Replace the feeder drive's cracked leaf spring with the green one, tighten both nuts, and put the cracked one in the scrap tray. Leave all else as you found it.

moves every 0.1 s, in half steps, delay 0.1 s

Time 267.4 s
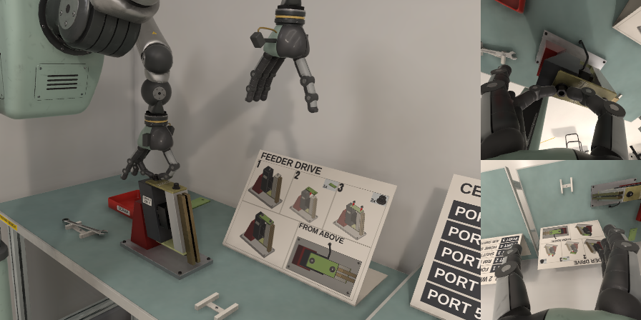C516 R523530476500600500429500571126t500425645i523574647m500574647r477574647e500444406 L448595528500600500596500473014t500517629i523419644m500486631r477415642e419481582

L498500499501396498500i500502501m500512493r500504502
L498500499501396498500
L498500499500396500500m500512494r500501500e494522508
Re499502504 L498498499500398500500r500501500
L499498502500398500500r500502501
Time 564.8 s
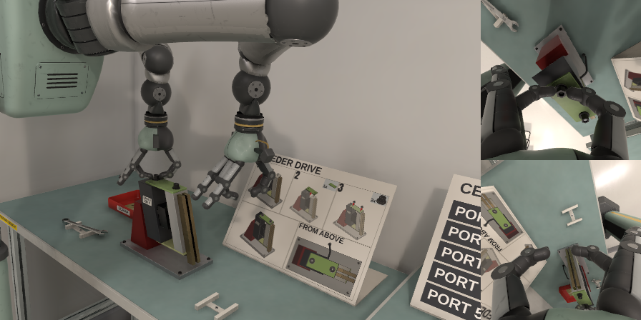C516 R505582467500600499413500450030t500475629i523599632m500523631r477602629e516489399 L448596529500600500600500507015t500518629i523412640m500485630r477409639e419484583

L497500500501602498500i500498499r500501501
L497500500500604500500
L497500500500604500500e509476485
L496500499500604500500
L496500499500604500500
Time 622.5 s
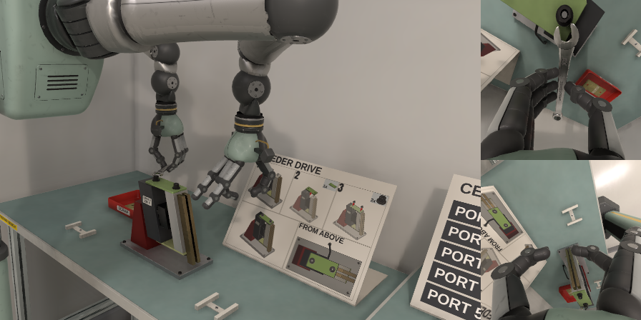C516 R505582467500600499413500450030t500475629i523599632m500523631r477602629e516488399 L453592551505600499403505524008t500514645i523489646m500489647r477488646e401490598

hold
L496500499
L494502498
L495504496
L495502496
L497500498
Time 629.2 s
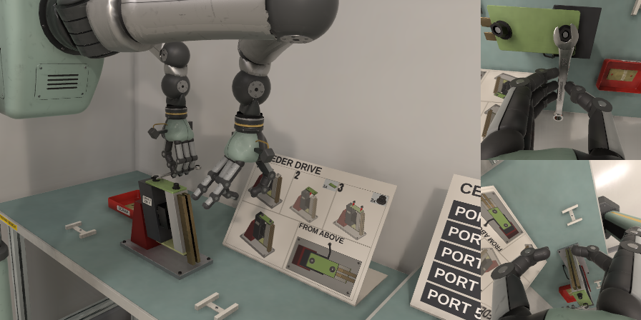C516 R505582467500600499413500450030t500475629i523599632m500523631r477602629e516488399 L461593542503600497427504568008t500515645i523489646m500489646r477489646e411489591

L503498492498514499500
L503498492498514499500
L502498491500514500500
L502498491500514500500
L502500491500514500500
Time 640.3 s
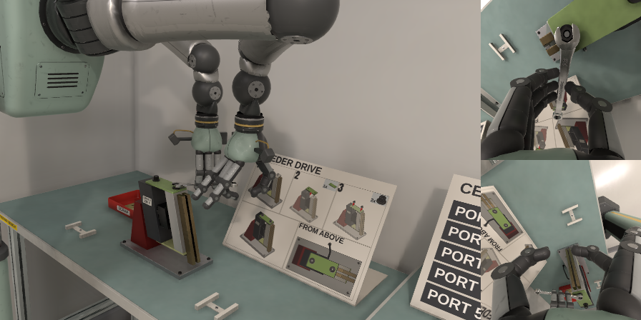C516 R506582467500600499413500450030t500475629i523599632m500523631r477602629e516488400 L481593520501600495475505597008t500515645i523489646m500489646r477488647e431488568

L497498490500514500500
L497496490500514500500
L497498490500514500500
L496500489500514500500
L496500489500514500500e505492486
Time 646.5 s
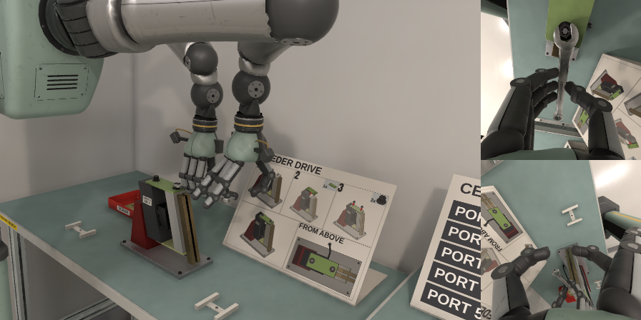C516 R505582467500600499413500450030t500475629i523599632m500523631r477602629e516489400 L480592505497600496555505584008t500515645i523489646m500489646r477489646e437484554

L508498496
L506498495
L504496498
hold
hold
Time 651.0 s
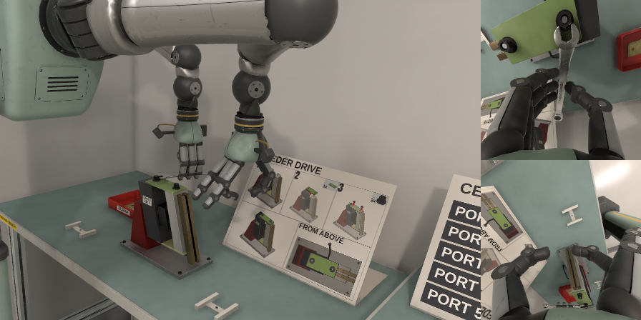C516 R505582467500600499413500450030t500475629i523599632m500523631r477602629e515490399 L468593538502600496457505590008t500515645i523489646m500489646r477488646e416491586

L491498495
L491498495
L491498495
L491498495
L488498496
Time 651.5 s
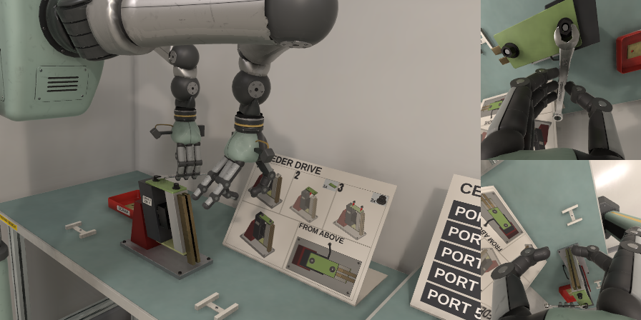C516 R505582467500600499413500450030t500475629i523599632m500523631r477602629e515490399 L466593537502600496457505590008t500515645i523489646m500489646r477488646e416491587

L486498495
L499498502
hold
hold
hold
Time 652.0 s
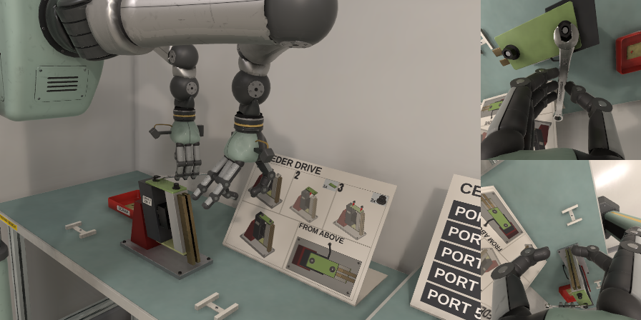C516 R505582467500600499413500450030t500475629i523599632m500523631r477602629e515490399 L466593537502600495457505590008t500515645i523489646m500489646r477488646e416491587

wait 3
L497498498
L495498496
L492498497
L491498495
hold
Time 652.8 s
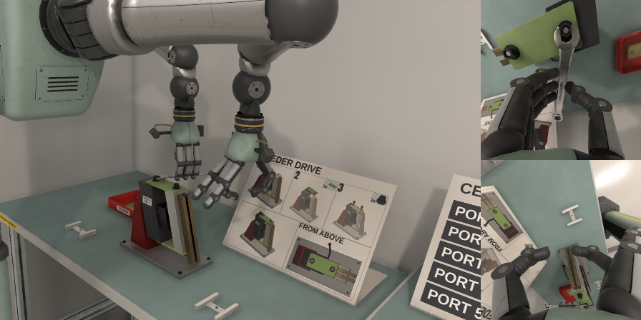C516 R506582467500600499413499450030t500475629i523599632m500523631r477602629e515490399 L466593537502600496457505590008t500515645i523489646m500489646r477488646e416491587

hold
hold
hold
hold
L498498499500504500500
L500498497500508500500
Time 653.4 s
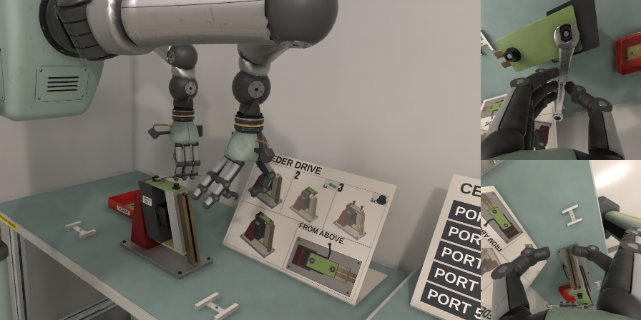C516 R505582467500600499413500450030t500475629i523599632m500523631r477602629e515490399 L465593536502600495457505590008t500515645i523489646m500489646r477488646e416491587

L501496493501510498500
L502496491501510498500
L502496491500510500500
L501496493500508500500
hold
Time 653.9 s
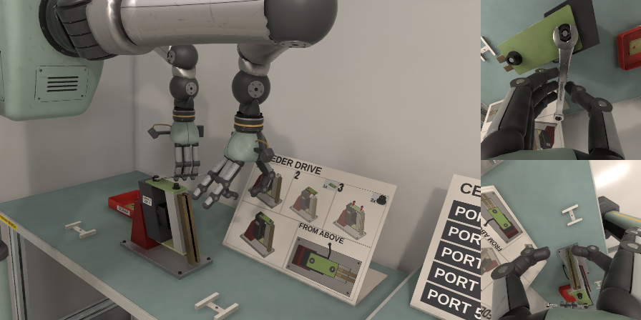C516 R505582467500600499413500450030t500475629i523599632m500523631r477602629e515490399 L466593535502600496465504593008t500515645i523489646m500489646r477489646e417491586

L498496496498502499500
hold
L500498497
Li500511495m500507497r500507497
hold
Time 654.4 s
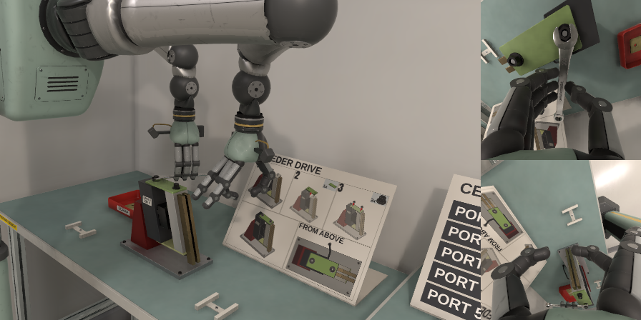C516 R505582467500600499413500450030t500475629i523599632m500523631r477602629e515490399 L466593535502600496467505594008t500515645i523489646m500489646r477489646e417490586

hold
L498498496500502500500
L499498494500504500500
L501496496500506500500
L501496493498508499500
L499498492498508499500
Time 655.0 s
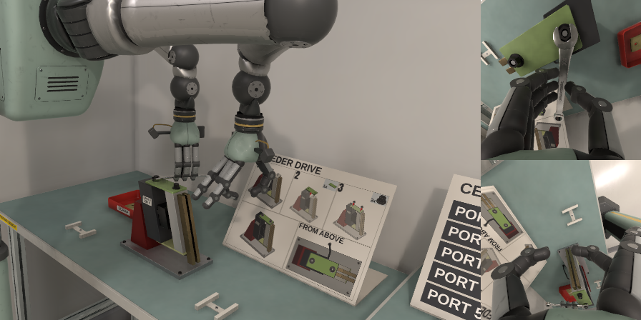C516 R505582467500600499413500450030t500475629i523599632m500523631r477602629e515490399 L466593535501600496469504595008t500515645i523489646m500489646r477489646e418490585

L499498492500508500500
L499496492500508500500
hold
hold
hold
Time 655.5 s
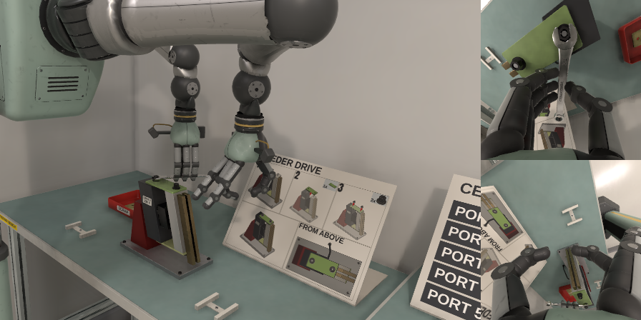C516 R506582467500600499413500450030t500475629i523599632m500523631r477602629e515490399 L466593533501600496475504597008t500515645i523489646m500489646r477489646e418490584

hold
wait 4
L498496493498506499500
L499496489500512500500
L499498489500512500500
L497498488500512500500
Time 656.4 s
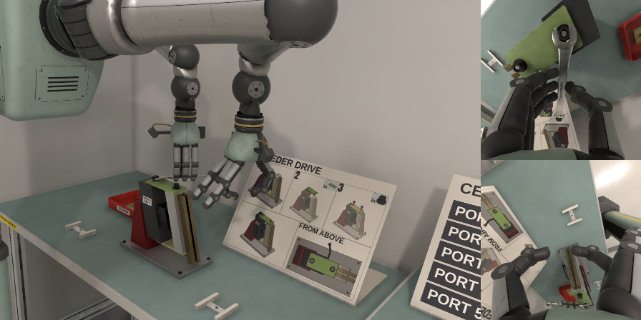C516 R505582467500600499413500450030t500475629i523599632m500523631r477602629e515490399 L466593533501600496480504598008t500515645i523489646m500489646r477489646e419490584

L497496488498512499500
L497496488498514499500
L497496488500514500500
L497496490500510500500
L496498492500506500500
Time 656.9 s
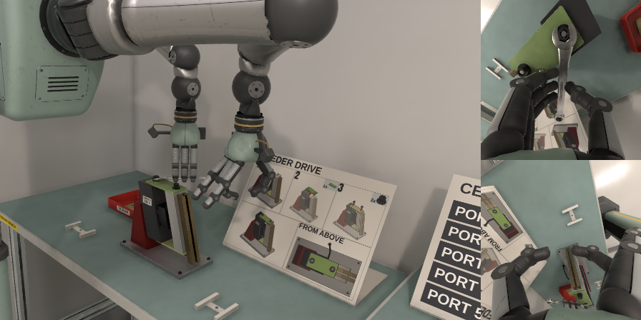C516 R505582467500600499413500450030t500475629i523599632m500523631r477602629e515490399 L467593531501600496491504599008t500515645i523489646m500489646r477489646e420489582

Li500512495m500507498r500506498
hold
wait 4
L496496499498498499500
L495496504498492499500
L495498506500488500500
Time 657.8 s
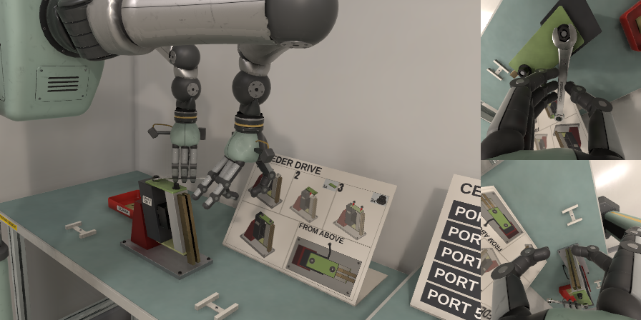C516 R506582467500600499413500450030t500475629i523599632m500523631r477602629e515490399 L467593531501600496491505600008t500515645i523489646m500489647r477489646e420489582

L498498506
L502498504
L505498504
L506498502
L508498503
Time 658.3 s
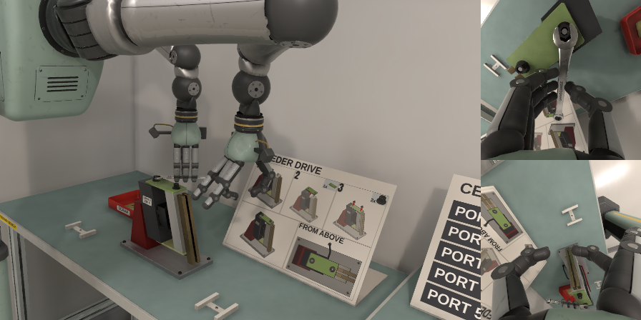C516 R505582467500600499413500450030t500475629i523599632m500523631r477602629e515490399 L467593532501600496486505599008t500515645i523489646m500489647r477489646e420490583

L508498506
L508498506
L506498505
hold
hold
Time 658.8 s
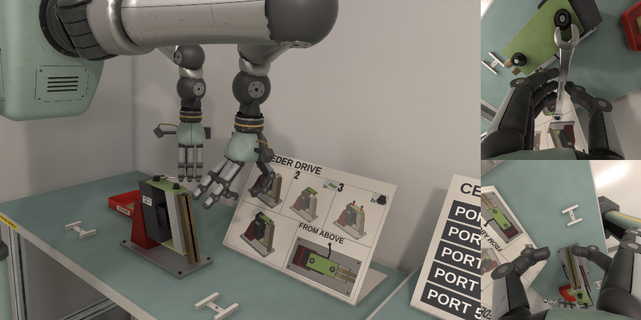C516 R506582467500600499413500450030t500475629i523599632m500523631r477602629e516490399 L470593533501600496486505599008t500515645i523489646m500489647r477488647e420490582

L497498500500498500500m500508497
L499496504500496500500e501494498
L501494508500494500500
L508492516500490500500
L510492523500486500500
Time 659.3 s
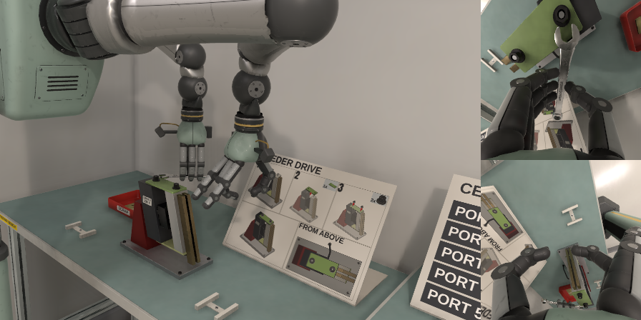C516 R505582467500600499413500450030t500475629i523599632m500523631r477602629e516489399 L471592534501600496483505598008t500515645i523489646m500489647r477488647e420489582

L510492533500480500500
L508496539500476500500
L501500544500474500500
L495502549500472500500
L488504549500474500500
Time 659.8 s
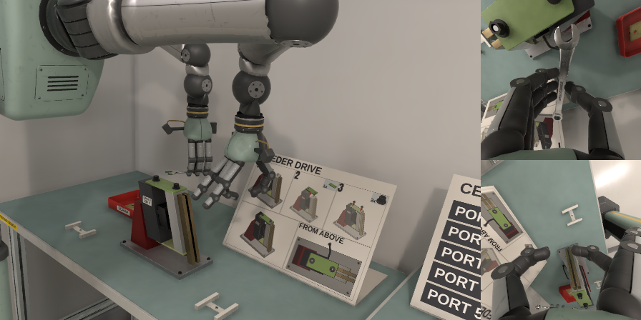C516 R505582467500600499413500450030t500475629i523599632m500523631r477602629e516489399 L474592543501600496465504593008t500515645i523489646m500489647r477488647e417489585

L484506551500474500500
L481504551501474498500
L478506554501474498500e468502525
Re500502503 L477508556500474500500
L478510554500474500500
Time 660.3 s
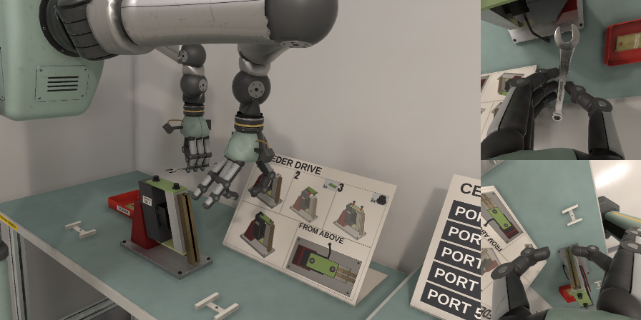C516 R506582467500600499413500450030t500475629i523599632m500523631r477602629e515490399 L470594557503600496443504582008t500515645i523489646m500489647r477488647e409491593

L478508554500472500500
L475510552500472500500
L476506550500474500500
L478506548500474500500
L478508548500472500500
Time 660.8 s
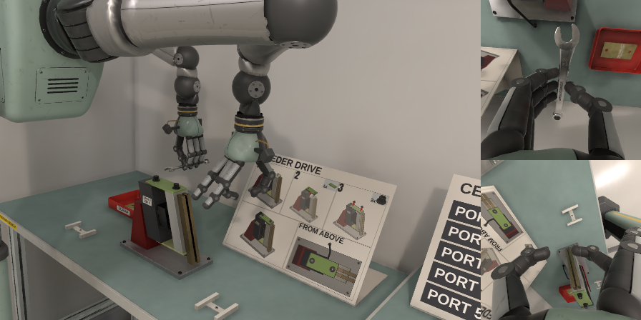C516 R505582467500600499413500450030t500475629i523599632m500523631r477602629e515490399 L464596572503600497424504565008t500515645i523489646m500489647r477488647e400493599

L476510547501472498500
L477510546501474498500
L477512546500474500500i500511495m500509496r500508497
L477512546500474500500
L476514547500474500500e477506510
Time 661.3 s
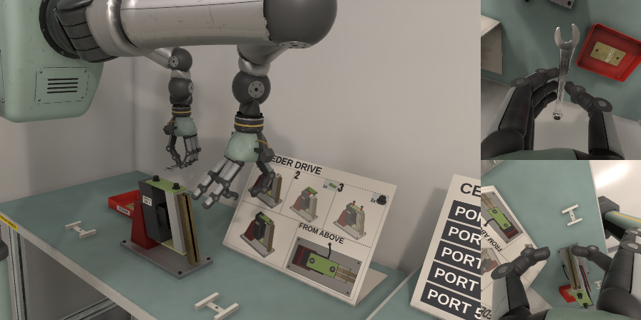C516 R505582467500600499413500450030t500475629i523599632m500523631r477602629e515490399 L459599585504600498410505543008t500515645i523489646m500489647r477488647e391496604

L474514550500472500500
L474512550500472500500
L475512549500474500500
L475510549501474498500
L474512546501472498500
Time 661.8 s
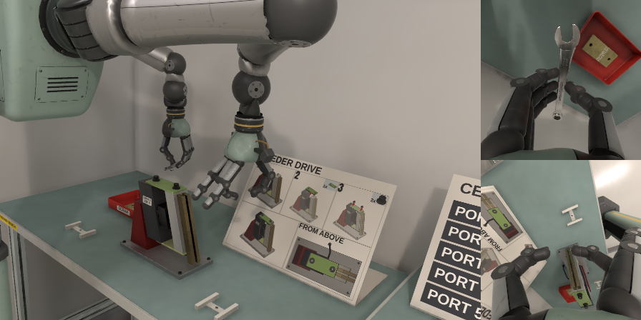C516 R505582467500600499413500450030t500475629i523599632m500523631r477602629e515490399 L453603598504600499402504519008t500515645i523490646m500489647r477488647e383499607

L474512546500472500500
L474512546500472500500
L474510546500474500500e485504503
Re502500504 L472510546500474500500
L470512548500474500500
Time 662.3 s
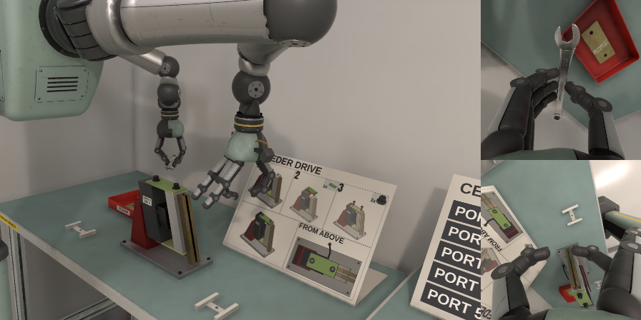C516 R505582467500600499413500450030t500475629i523599632m500523631r477602629e515489399 L447607611505600500400505493008t500515645i523490646m500489647r477488647e377501608

L473514545500476500500
L474508546503476500500
L474510546502476501500e494504501
L474510546500476500500
L474508546500476500500
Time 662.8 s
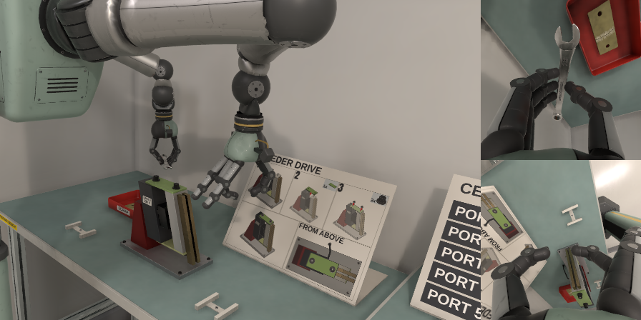C516 R505582467500600499413500450030t500475629i523599632m500523631r477602629e515490399 L439611624504600501405504470008t500515645i523490646m500489647r477488647e372504609

L473508545500476500500
L474508543501478498500
L477510543501478498500i500510496
L473510545500476500500
L472508546500476500500
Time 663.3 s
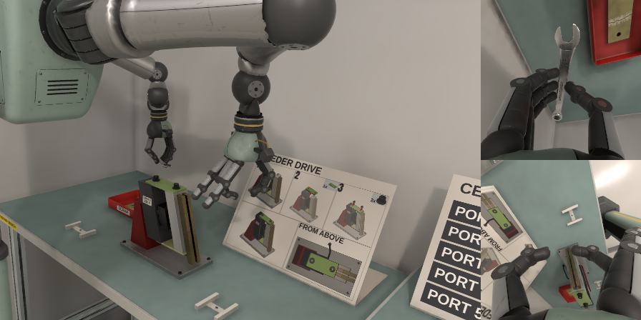C516 R505582467500600499413500450030t500475629i523599632m500523631r477602629e515491399 L433614636504600502414505450008t500515645i523490646m500489647r477488647e369506610

L472508546500476500500e507506498
L473510545500478500500
L474508543501480498500
L473506545503482500500
L474506546502486501500
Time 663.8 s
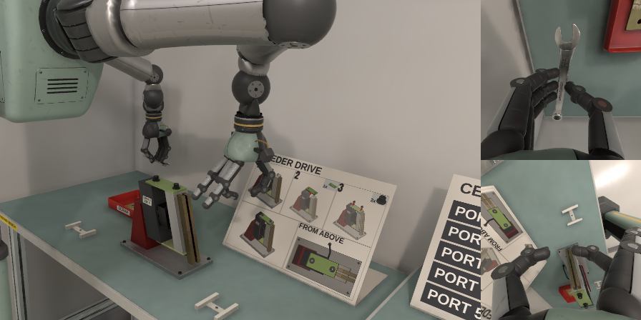C516 R505582467500600499413500450030t500475629i523599632m500523631r477602629e515490399 L426617649503600503426504433008t500515645i523490646m500489647r477488647e369509609

L476508544500488500500
L482506537500492500500
L485504529500494500500
L492504517501496498500
L494502511503496500500
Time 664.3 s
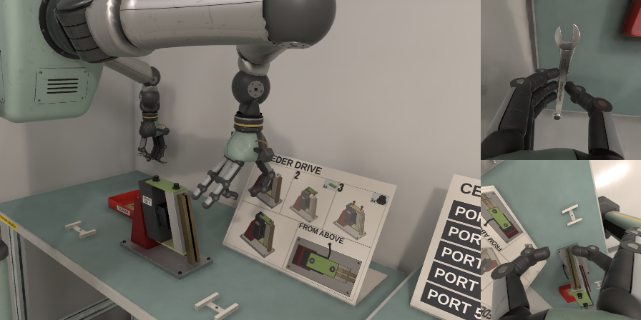C516 R505582467500600499413500450030t500475629i523599632m500523631r477602629e515490399 L421619660503600503433504425008t500515645i523490646m500489647r477488647e374513608

hold
hold
L498498496500500500500
hold
L498498499
hold
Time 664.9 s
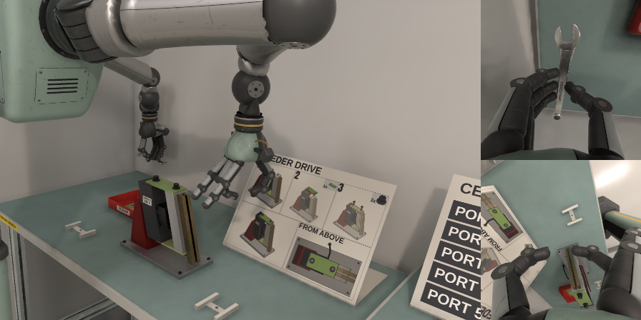C516 R505582467500600499413500450030t500475629i523599632m500523631r477602629e515490399 L420620662503600504435505424008t500515645i523490646m500489647r477488647e375513608

hold
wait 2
L498496496
L499496494
hold
hold
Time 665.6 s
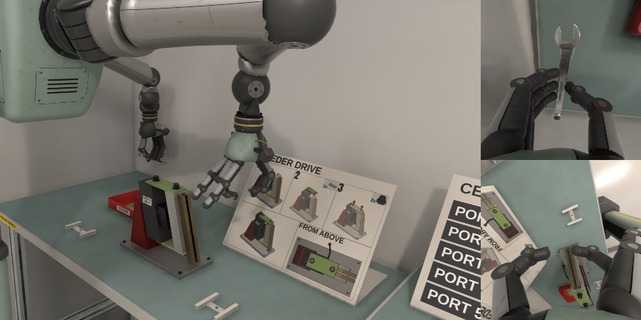C516 R505582467500600499413500450030t500475629i523599632m500523631r477602629e515490399 L420620661503600504435505424008t500515645i523490646m500489647r477488647e375513608

hold
Re504496505 Le515502494
Re504496505 L497498498e515502497
R498500499
R498502499 L497502498
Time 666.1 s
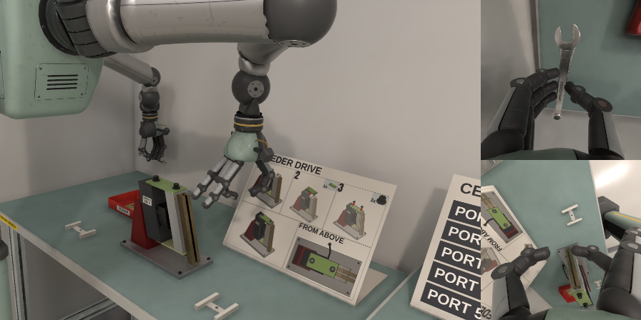C516 R505582467500600499413499450030t500475629i523599632m500523631r477602629e515490399 L420620661503600504435505424008t500515645i523490646m500489647r477488647e376513607

R498500499e502502504 Le510506500
R498502499 L497500498
L497500498
R498502499e502502504 L498502496i500509496m500509496r500509496e511508499
R498504499e502504504 L498504496e510510497
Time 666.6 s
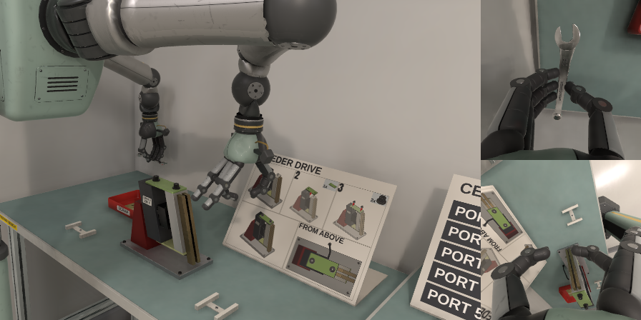C516 R505583467500600499413500450030t500475629i523599632m500523631r477602629e515490399 L420620662503600504435505424008t500515645i523490646m500489647r477488647e375514607

R498504499e502504504 L497504498e508510499
R498504499e502504504 L498502499e508508499
R497504498e502504504 L498502499e510510500
R497504498 L497504498
R498504499e502506504 L497504498e508510499
